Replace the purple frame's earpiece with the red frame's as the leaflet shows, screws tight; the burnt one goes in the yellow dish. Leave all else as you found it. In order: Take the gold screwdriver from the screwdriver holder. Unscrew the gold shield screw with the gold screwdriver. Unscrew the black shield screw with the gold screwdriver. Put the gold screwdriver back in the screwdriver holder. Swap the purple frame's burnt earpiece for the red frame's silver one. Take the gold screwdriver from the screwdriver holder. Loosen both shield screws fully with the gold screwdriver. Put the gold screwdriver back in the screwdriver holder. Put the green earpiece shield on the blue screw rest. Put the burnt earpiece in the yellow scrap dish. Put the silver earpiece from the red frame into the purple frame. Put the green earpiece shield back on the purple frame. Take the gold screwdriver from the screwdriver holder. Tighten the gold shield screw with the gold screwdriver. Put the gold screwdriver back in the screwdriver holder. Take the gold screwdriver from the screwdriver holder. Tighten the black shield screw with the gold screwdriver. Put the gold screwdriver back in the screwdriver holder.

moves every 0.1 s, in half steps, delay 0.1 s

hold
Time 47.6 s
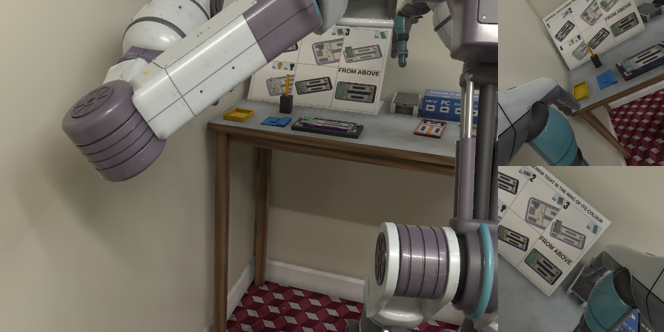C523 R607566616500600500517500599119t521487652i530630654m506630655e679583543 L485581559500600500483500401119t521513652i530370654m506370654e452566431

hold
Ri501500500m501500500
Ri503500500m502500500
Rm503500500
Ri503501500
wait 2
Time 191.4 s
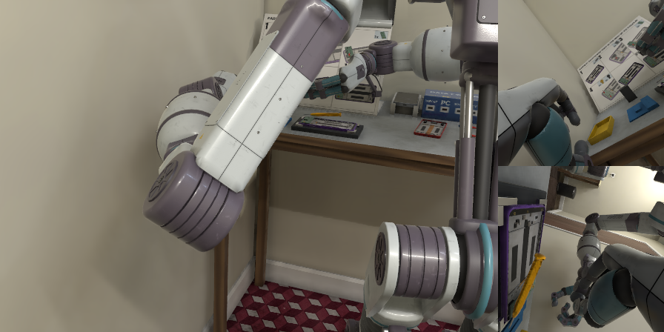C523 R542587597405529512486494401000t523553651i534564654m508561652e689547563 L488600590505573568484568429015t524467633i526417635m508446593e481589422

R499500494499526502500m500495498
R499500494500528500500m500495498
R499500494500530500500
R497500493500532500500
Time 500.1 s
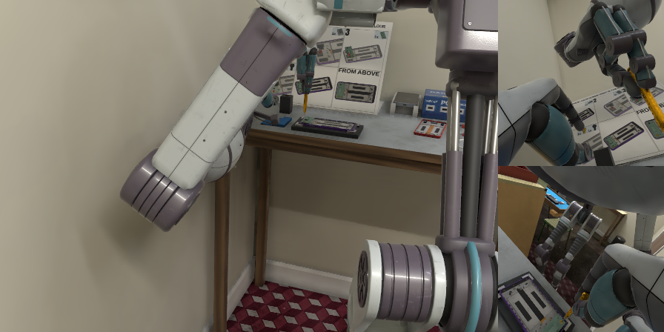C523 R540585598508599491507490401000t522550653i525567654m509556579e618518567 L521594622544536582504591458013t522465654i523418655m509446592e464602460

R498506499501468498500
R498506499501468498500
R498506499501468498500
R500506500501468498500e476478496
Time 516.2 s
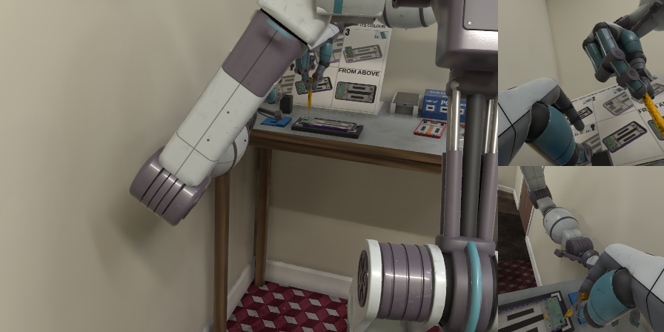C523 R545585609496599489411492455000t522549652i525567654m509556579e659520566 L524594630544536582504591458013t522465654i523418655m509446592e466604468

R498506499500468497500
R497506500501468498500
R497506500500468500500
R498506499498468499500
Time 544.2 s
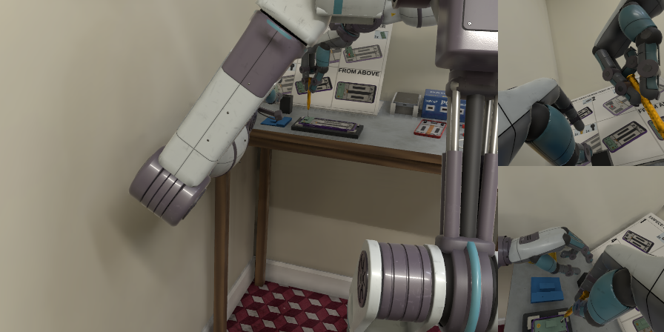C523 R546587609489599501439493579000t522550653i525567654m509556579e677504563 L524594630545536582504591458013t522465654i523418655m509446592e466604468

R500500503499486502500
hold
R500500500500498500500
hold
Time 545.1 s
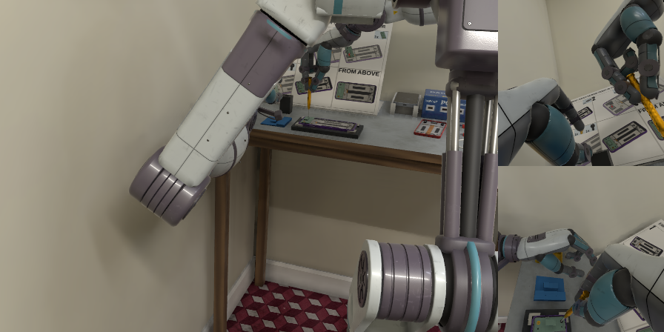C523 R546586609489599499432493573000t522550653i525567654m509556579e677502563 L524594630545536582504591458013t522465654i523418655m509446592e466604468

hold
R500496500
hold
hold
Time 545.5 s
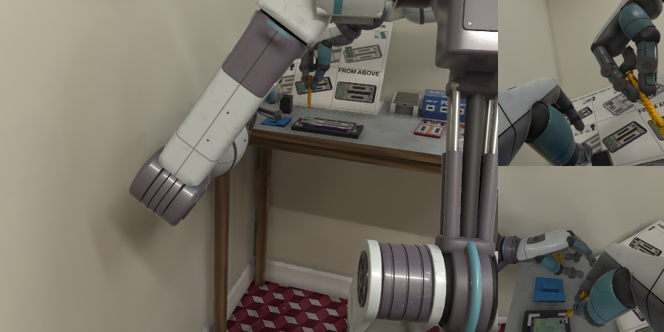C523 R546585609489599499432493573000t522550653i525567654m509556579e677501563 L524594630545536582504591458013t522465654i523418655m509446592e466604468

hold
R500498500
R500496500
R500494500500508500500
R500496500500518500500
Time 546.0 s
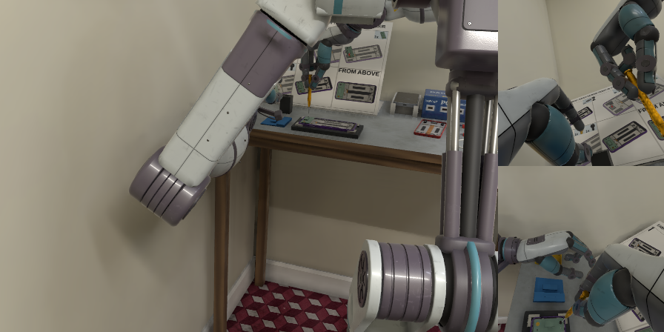C523 R546584609489599499433493574000t522550653i525567654m509556579e678501562 L524594630545536582504591458013t522465654i523418655m509446592e466604468

R500498497500530500500t503515495
R500498497500540500500
R498498499501552498500
R498498499501562498500e456514513
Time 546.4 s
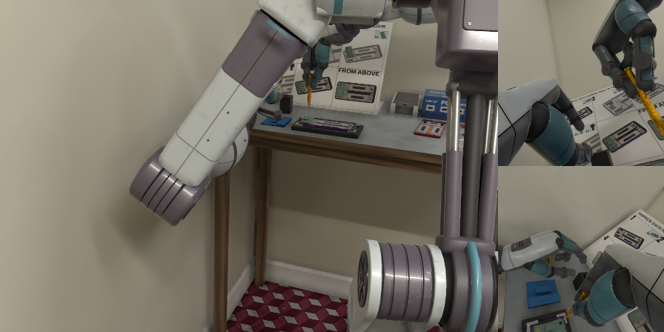C523 R546584609488599502453493588000t522550653i525567654m509556579e676504563 L524594630545536582504591458013t522465654i523418655m509446592e466604468

R498498499501572498500
R500498497500582497500
R498502496500586497500
R495500497501586496500
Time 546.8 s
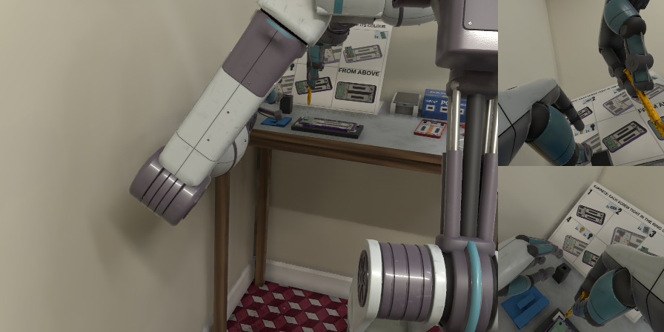C523 R546584609490599506507494600000t522550653i525567654m509556579e665509566 L524594630544536582504591458013t522465654i523418655m509446592e466604468

R497500498501586496500
R497500498501588496500
R498502496501588496500
R498500496499586494500e400522501
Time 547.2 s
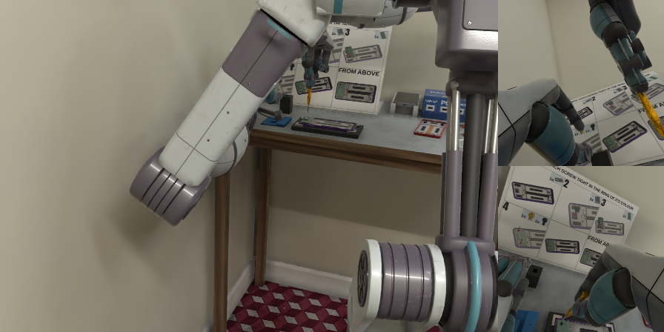C523 R546584609496599510565495576000t522550653i525567654m509556579e645515569 L524594630544536582504591458013t522465654i523418655m509446592e466604468

R497502498498586496500e400468501
R496500499500586497500e400428501
R497496500501586496500e404424494
R498498499498586496500e412446490
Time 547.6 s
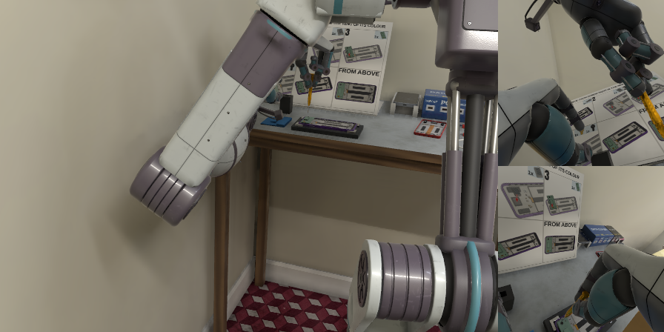C523 R546584608504599510597494522000t522550653i525567654m509556579e626511569 L524594630544536582504591458013t522465654i523418655m509446592e466604468

R497494500498588499500e424462486
R497498500497588500500e436482487
R498498503497586500500e449492489
R498500503497586500500e464506492
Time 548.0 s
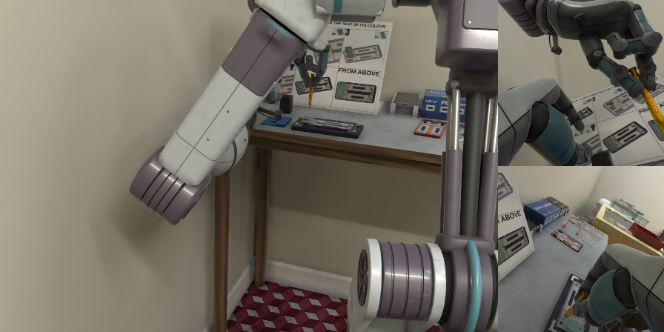C523 R546584608509599505591494459000t522550653i525567654m509556579e610503566 L524594630544536582504591458013t522465654i523418655m509446592e466603468

R498498503498586499500
R498496503498586499500
R500500503499586502500e524548504
R502502504499586502500
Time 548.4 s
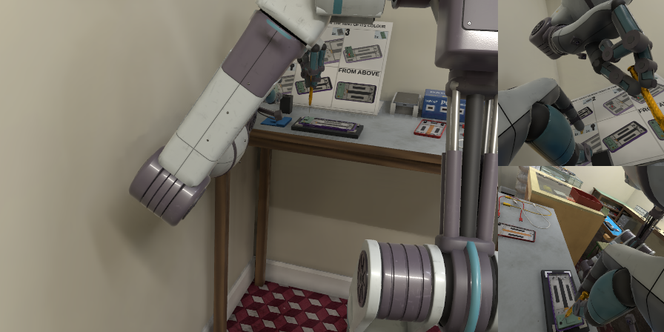C523 R545583608511599498549493413000t522550653i525567654m509556579e605507565 L524594630545536582504591458013t522465654i523418655m509446592e466604468

R502502504499586502500
R500502503499586502500
R500500503500588503500
R502500504499588504500
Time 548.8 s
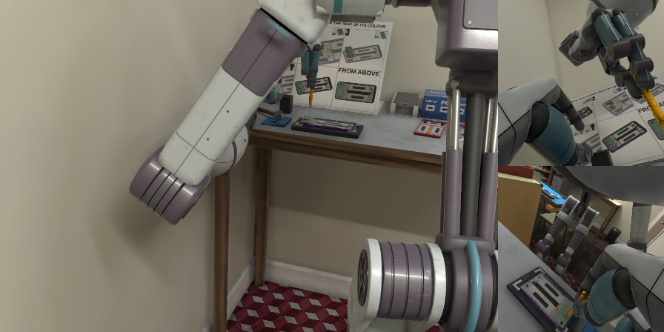C523 R545584608509599492487494401000t522550653i525567654m509556579e616513567 L524594630545536582504591458013t522465654i523418655m509446592e466603468

R502498504499586504500e625526507
R503498502499586504500e630540498
R503498502499588504500
R502494504499586504500
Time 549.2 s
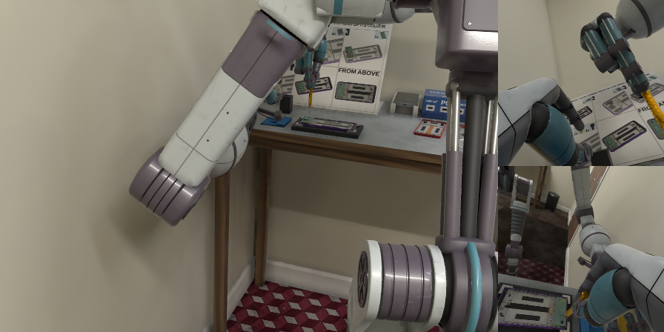C523 R545584609503599489431494428000t522550653i525566654m509556579e641519569 L524594630545536582504591458013t522465654i523418655m509446592e466604468

R502498501499578504500
R502498501501568506500
R502498501501558506500
R503500500502548504500
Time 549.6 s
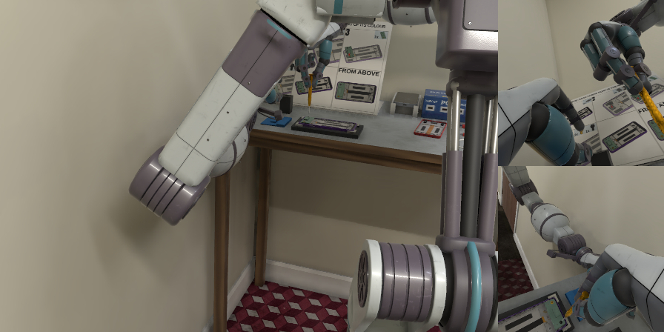C523 R545584609497599489403494475000t522550653i525566654m509556579e662517566 L524594630545536582504591458013t522465654i523418655m509446592e466604468

R503500500500536503500
R502500501500524503500
R502502501
R502504501502498501500
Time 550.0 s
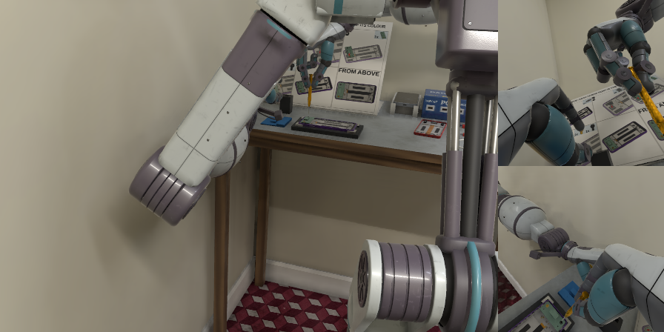C523 R545584609493599491400493498000t522550653i525566654m509556579e671513564 L524594630545536582504591458013t522465654i523418655m509446592e466604468

R500506500502490501500t505516494
R498504499500490500500
R500504500500490500500
R500504500500492500500
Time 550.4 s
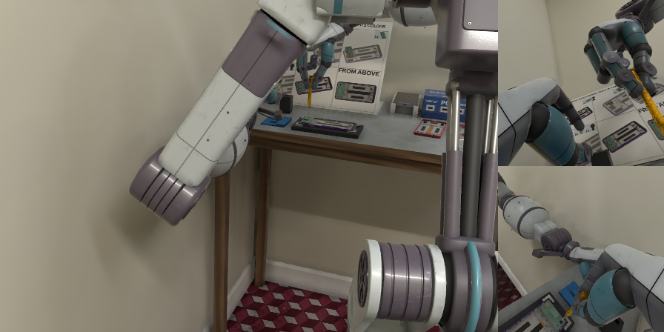C523 R545585609494599491401493492000t523550653i525567654m509556579e671514564 L524594630545536582504591458013t522465654i523418655m509446592e466604468

R500502500500496500500
R500500500500498500500
hold
hold
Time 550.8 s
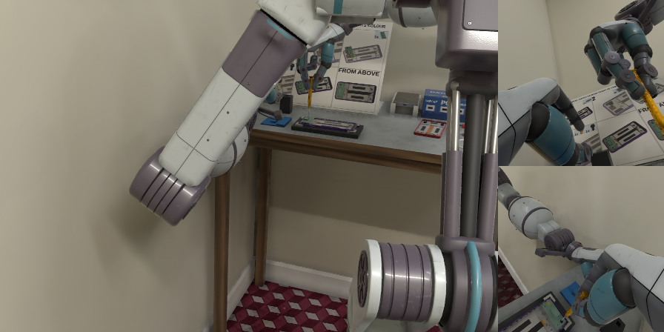C523 R545585609494599491401493489000t523550653i525567654m509556579e670516564 L524594630545536582504591458013t522465654i523418655m509446592e466604468

R500498500500498500500
R500500500500496503500
R499502502500494503500
hold
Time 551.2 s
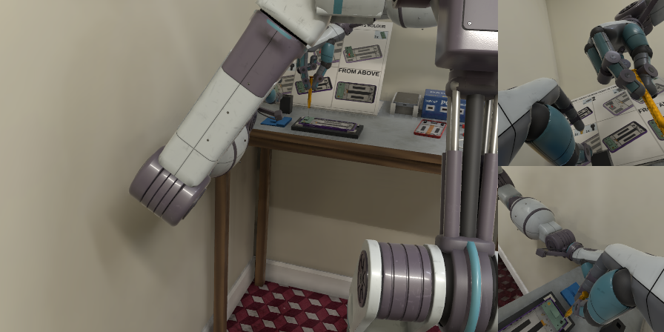C523 R545586609493599491401492487000t523550653i525567654m509556579e670516564 L524594630545536582504591458013t522465654i523418655m509446592e466604468

R500500500502498501500
hold
hold
hold
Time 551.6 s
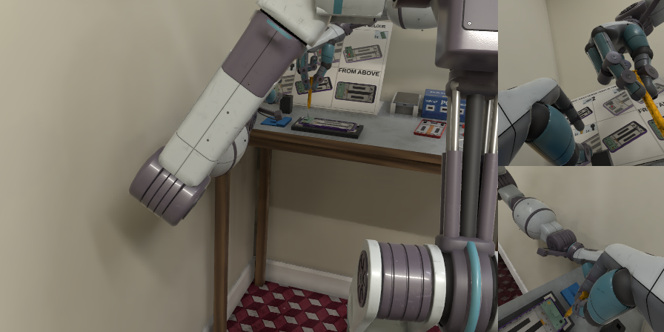C523 R545586609492599492402491485000t523550653i525567654m509556579e670517564 L524594630545536582504591458013t522465654i523418655m509446592e466604468

R502502501500498500500
R502502501500496500500
R500504500500494500500
R500504500500494500500
R500504500498496499500
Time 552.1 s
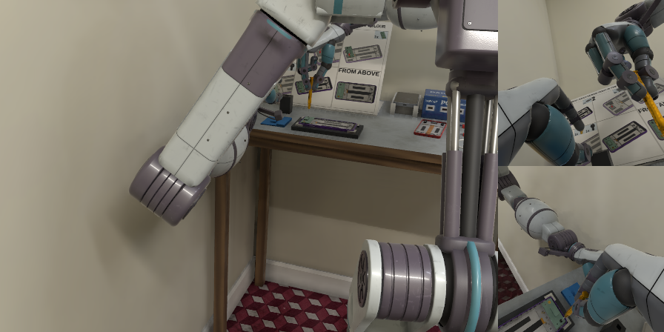C523 R546586609492599491402491483000t523550653i525567654m509556579e669518564 L524594630545536582504591458013t522465654i523418655m509446592e466604468

R499504502498496499500
hold
hold
hold
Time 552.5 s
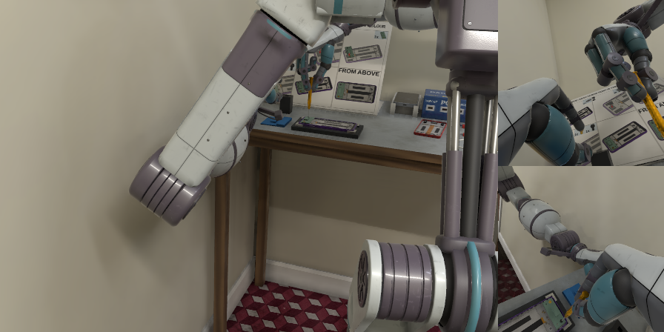C523 R545586609493599490402491480000t523550653i525567654m509556579e667519565 L524594630545536582504591458013t522465654i523418655m509446592e466604468

hold
R502506501500494500500
R502506501500488500500
R500506500500484500500
R500506500500478500500
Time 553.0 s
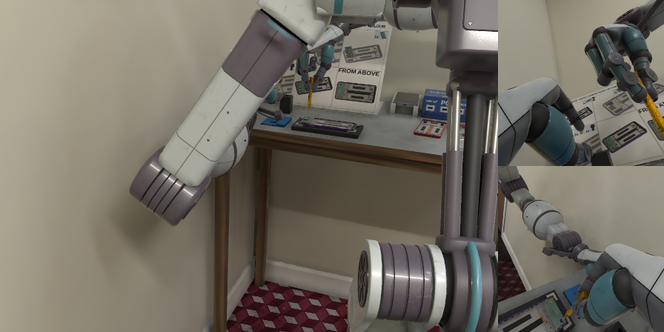C523 R545586609493599490403491476000t523550653i525567654m509556579e666520565 L524594630545536582504591458013t522465654i523418655m509446592e466604468

R498506499500472500500
R498506499500470500500t503515495
R499506502501470498500
R499506502501468498500
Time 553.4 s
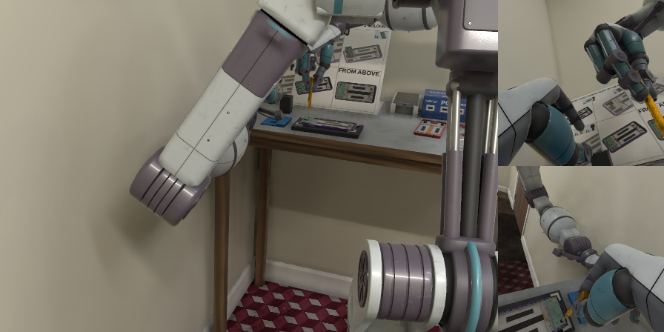C523 R545586609494599489410490458000t523550653i525567654m509556579e660522566 L524594630544536582504591458013t522465654i523418655m509446592e466604468

R500506500498468499500
R498506499498468499500
R499506502501468498500
R499506502501468498500
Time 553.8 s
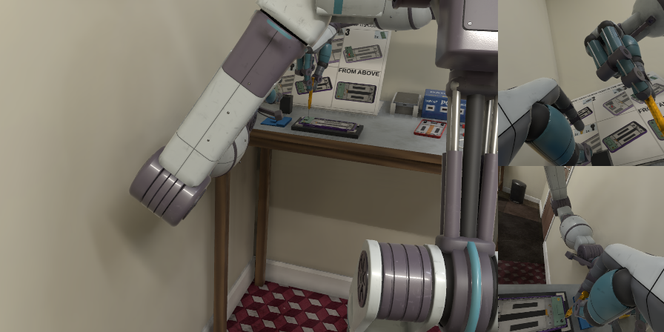C523 R545586609497599489422490438000t522549653i525566654m509556579e651522567 L524594630544536582504591458013t522465654i523418655m509446592e466604468

R498506499500470497500
R498506499500470497500
R499506502500468497500
R497506500501468498500
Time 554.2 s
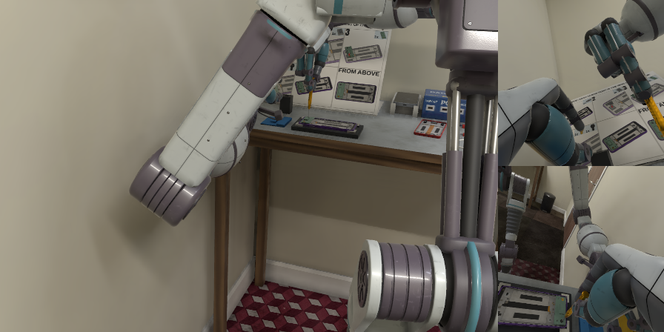C523 R545586609500599489438491422000t522549653i525566654m509556579e641522568 L524594630544536582504591458013t522465654i523418655m509446592e466604468

R498506499501468498500
R501506498500468497500
R500506500498468499500
R497506500500468500500
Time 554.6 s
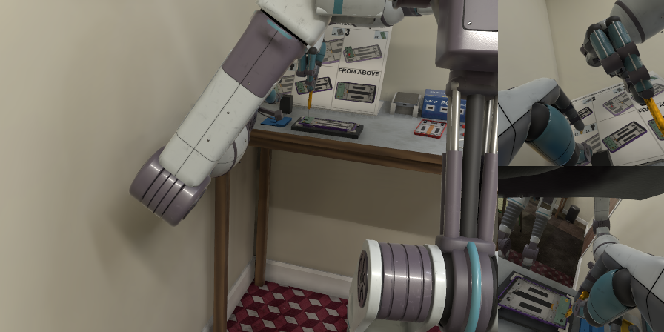C523 R545586609502599489458491410000t522549653i525566654m509556579e631521568 L524594630544536582504591458013t522465654i523418655m509446592e466604468

R498506499501468498500
R498506499501468498500
R500506500501470498500
R500506500501470498500
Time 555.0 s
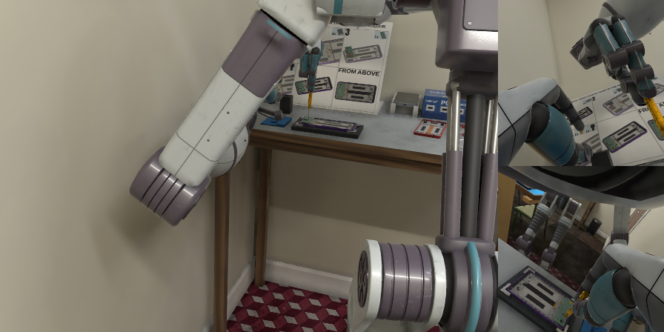C523 R545586609504599490480491402000t522549653i525566654m509556579e622520568 L524594630544536582504591458013t522465654i523418655m509446592e466604468

R498506499501468498500
R500506500501468498500
R498506499500468497500
R500506500500468497500
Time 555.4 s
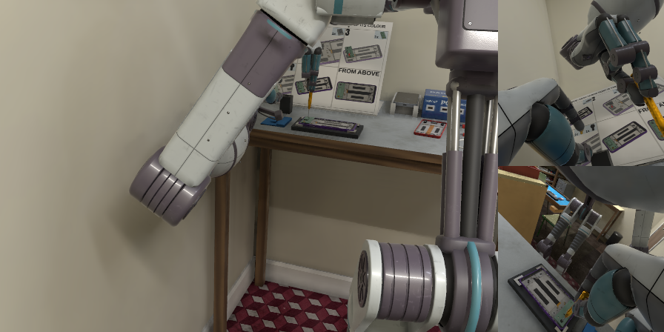C523 R545586608506599491503491400000t522549653i525566654m509556579e615518567 L524594630544536582504591458013t522465654i523418655m509446592e466604468

R498506499501468498500
R500506500501468498500e475480497
R500506500500468500500e475472497
R500506500500470500500e476472496
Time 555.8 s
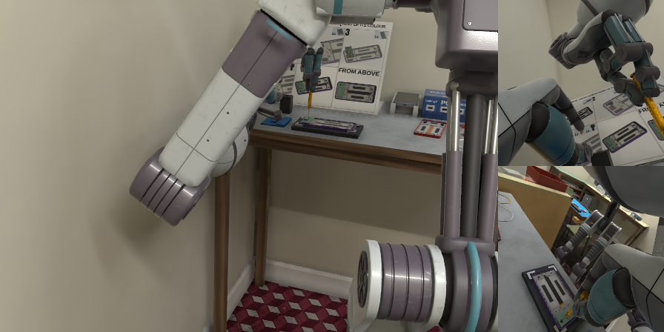C523 R545586608509599493526491404000t522549653i525566654m509556579e608516566 L524594630545536582504591458013t522465654i523418655m509446592e466604468

R500506500501470498500
R500506497501468498500e482478497
R500506497500468500500
R500506500500468500500
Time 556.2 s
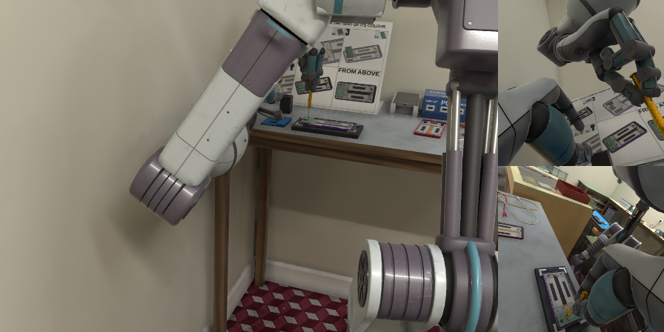C523 R545586608510599496547491412000t522549653i525566654m509556579e604510565 L524594630545536582504591458013t522465654i523418655m509446592e466604468

R500506500500468500500
R500506500500468500500
R500506500500468500500
R500506500501470498500
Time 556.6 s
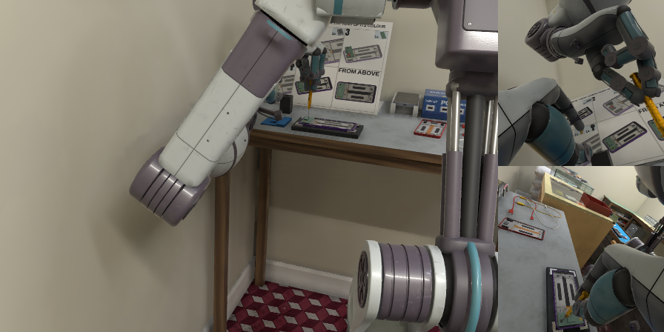C523 R545586608511599498566491426000t522549653i525566654m509556579e603507565 L524594630545536582504591458013t522465654i523418655m509446592e466604468

R500506500501470498500
R501506498500468500500e508494503
R501506498500468500500
R501508498500468500500e512502504
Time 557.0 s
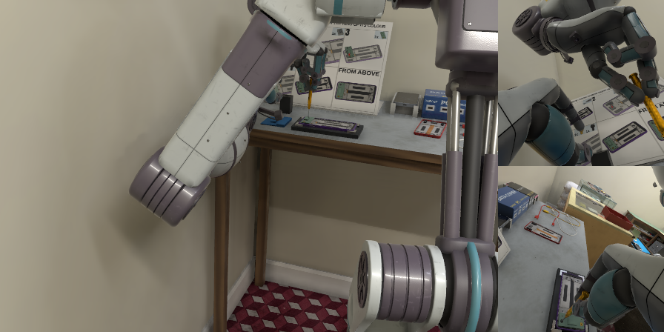C523 R545586608511599501582491443000t522549653i525566654m509556579e604504565 L524594630545536582504591458013t522465654i523418655m509446592e466604468

R502508501500472500500
R502506501500474500500e515506503
R502506501500480500500
R500508500500486500500
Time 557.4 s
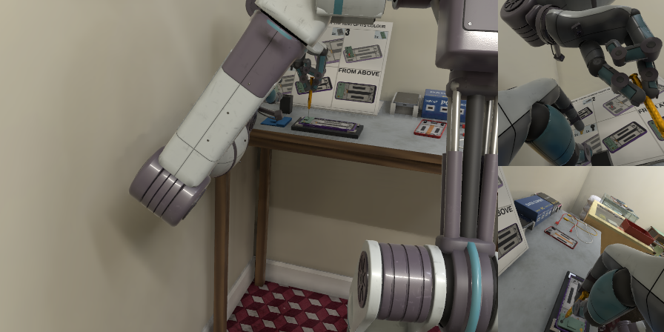C523 R545586608511599503592491461000t522549653i525566654m509556579e606504566 L524594630545536582504591458013t522465654i523418655m509446592e466604468

R499508502500492500500
hold
hold
hold
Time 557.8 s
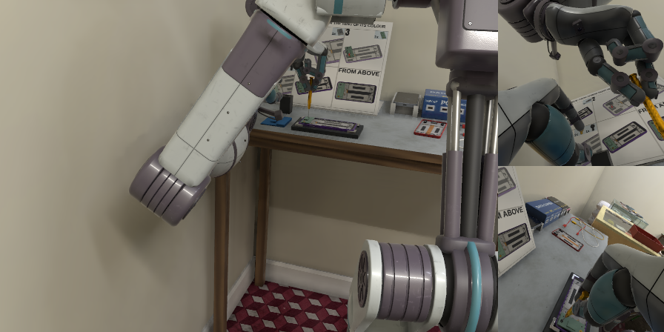C523 R545586608510599504594491468000t522549653i525566654m509556579e607504566 L524594630545536582504591458013t522465654i523418655m509446592e466604468

R502506501500494500500e506510502
R502508501500488500500
R502508501500482500500e512508504
R500508500500478500500e517510504
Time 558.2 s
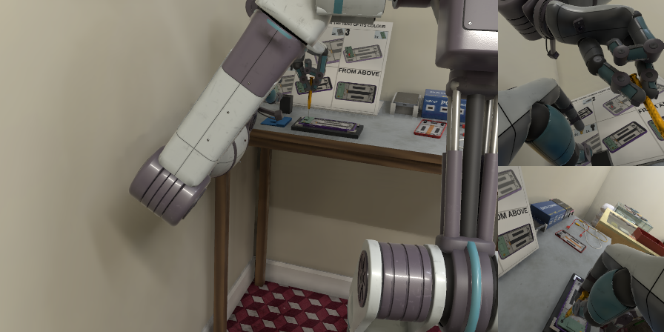C523 R545586608510599504596491473000t522549653i525566654m509556579e608504566 L524594630545536582504591458013t522465654i523418655m509446592e466604468

R501508498500474500500e521512505
R503508500500470500500e525512506
R502508501500468500500e527514504
R502508501500468500500e528516505
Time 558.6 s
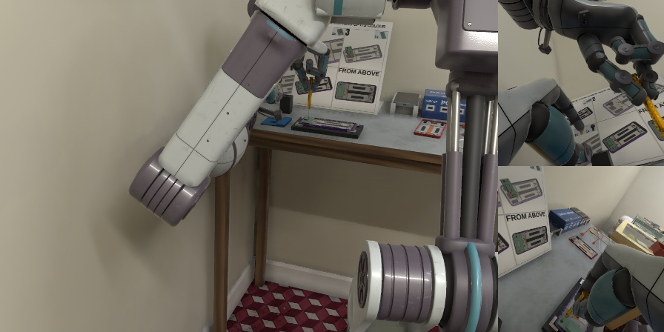C523 R545586608509599506599491493000t522549653i525566654m509556579e612506567 L524594630545536582504591458013t522465654i523418655m509446592e466604468

R500508500500468500500e528516505
R502508501500468500500e529518503
R502508501500468500500e532518503
R500508500500468500500e532518503
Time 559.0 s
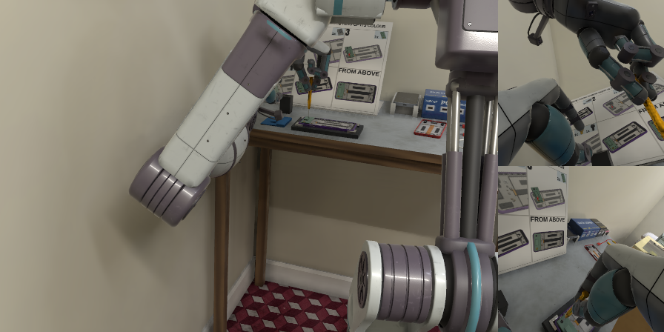C523 R546586608507599508598491517000t522549653i525566654m509556579e618509568 L524593630545536582504591458013t522465654i523418655m509446592e466604468

R501508498500468500500e534522504
R502508501500468500500e535524502
R502508501500468500500e536524501
R502508501500468500500
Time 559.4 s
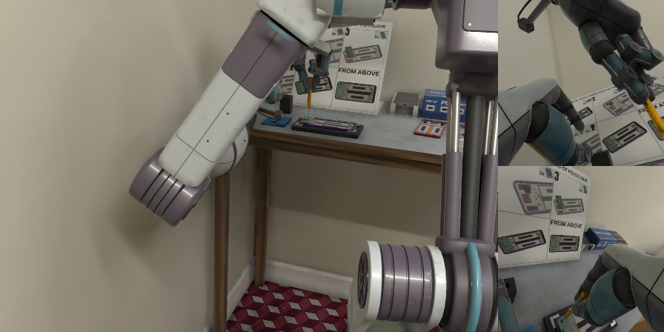C523 R546586608505599510591491539000t522549653i525566654m509556579e624512569 L524594630545536582504591458013t522465654i523418655m509446592e466604468

R503508500502468501500e538512502
R503508500500468503500e542522500
R502508501499468502500e539516500
R503508502500468500500e537514499
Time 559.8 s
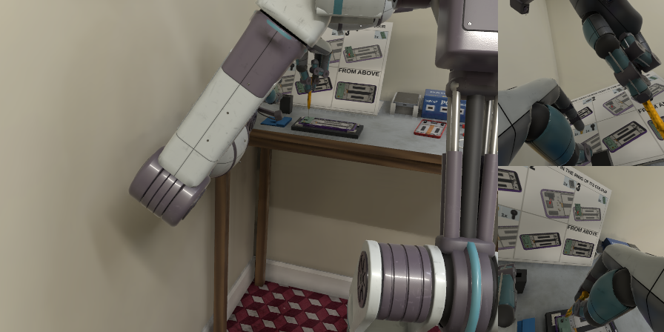C523 R546586608502599511580492560000t522549653i525566654m509556579e632515569 L524593630545536582504591458013t522465654i523418655m509446592e466604468

R502508501500468500500e540522499
R502508501500468500500e541516497
R502508501500468500500e541514497
R502508501499468502500
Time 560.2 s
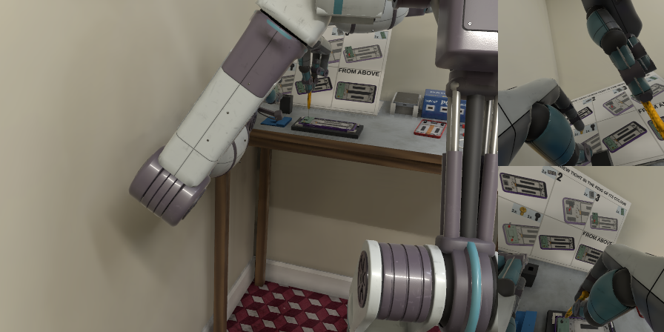C523 R546586608500599511563491577000t522549653i525566654m509556579e640517569 L524594630545536582504591458013t522465654i523418655m509446592e466604468

R503508502499468502500
R503508502500468500500e541496497
R502510501500468500500e542512495
R501510498499468502500
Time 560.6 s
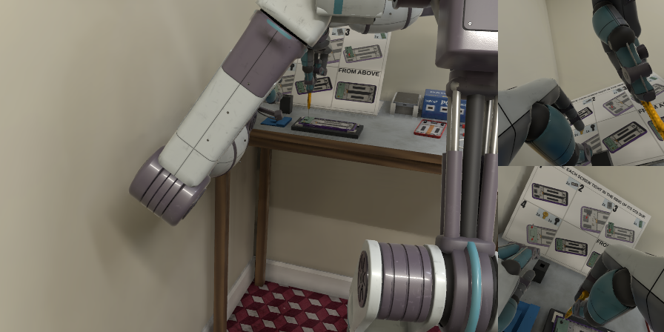C523 R546586608498599511544491590000t522549653i525566654m509556579e647516568 L524594630545536582504591458013t522465654i523418655m509446592e466604468

R503508500499468502500
R502508501499468502500
R502510504502468501500
R502508501502468501500
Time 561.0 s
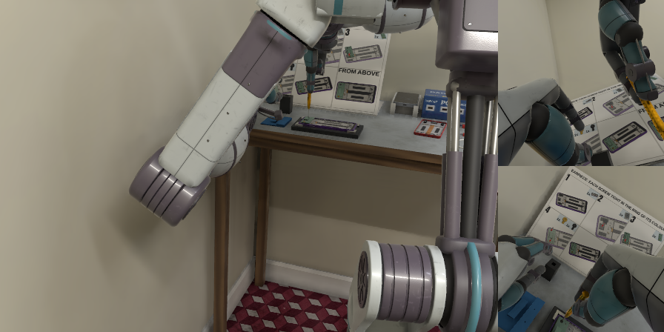C523 R546586608495599510522492597000t522549653i525566654m509556579e655515568 L524594630545536582504591458013t522465654i523418655m509446592e466604468

R503508502499468502500
R503508502499468502500
R503508502499468502500
R502508501499466502500t504516494
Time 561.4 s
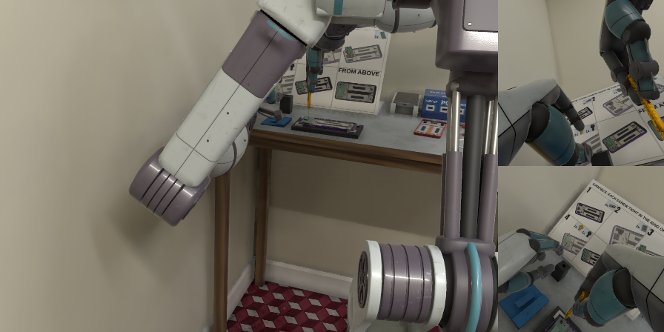C523 R546586609493599509498491600000t522549653i525566654m509556579e663513566 L524594630545536582504591458013t522465654i523418655m509446592e466604468

R502508501499468502500
R502508501499468502500
R503508502500468500500
R502508501500468500500
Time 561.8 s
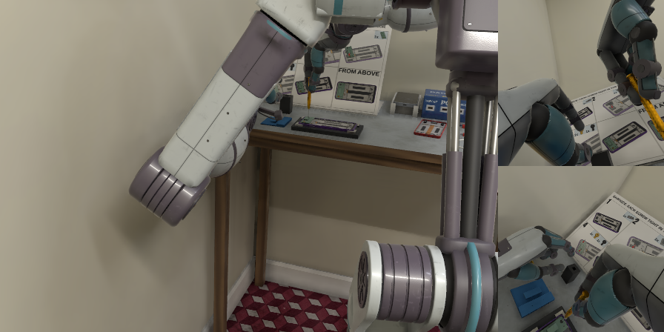C523 R546586609491599507475491596000t522549653i525566654m509556579e670511565 L524594630545536582504591458013t522465654i523418655m509446592e466604468

R500508503499468502500
R502508504499468502500
R502508501499468502500
R502508501499468502500
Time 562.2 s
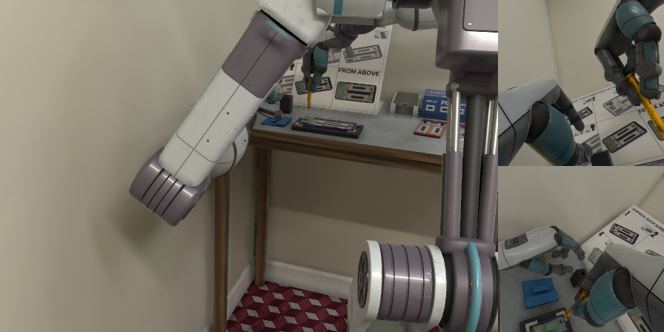C523 R546586609490599505453491588000t522549653i525566654m509556579e675509563 L524594630545536582504591458013t522465654i523418655m509446592e466604468

R500508503499470502500
R500508503499474502500
R502508501498480499500
R502508501498486499500
